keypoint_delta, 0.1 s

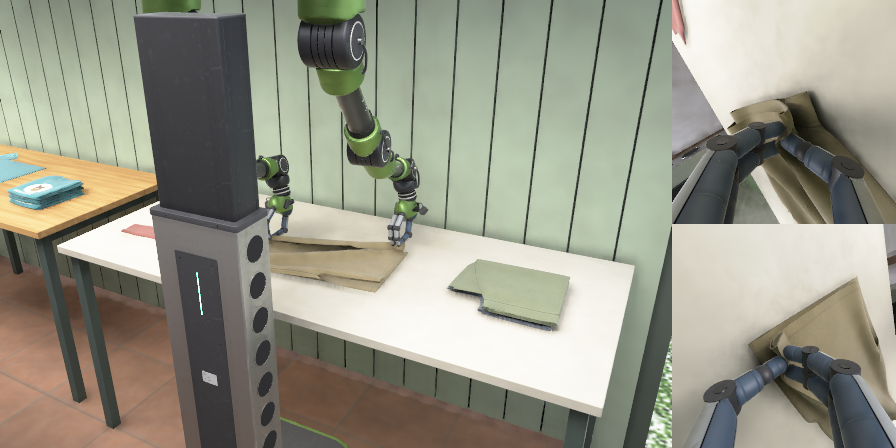R 187 816 1752, -27 82 -50, -63 -55 -55, 0, tips 0 -6 142, 12 8 144, -12 7 144. L -233 815 1814, -30 77 -56, 72 57 40, 0, tips 0 5 141, 12 -8 144, -12 -9 145. Base. Camera 856, -1 39 92, 100 2 0

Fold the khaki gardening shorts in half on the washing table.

R499501498501500501500500501t500516492i500485493m500486493 L498501498500501502500501502t500484492i500514493m500515493 B500500500
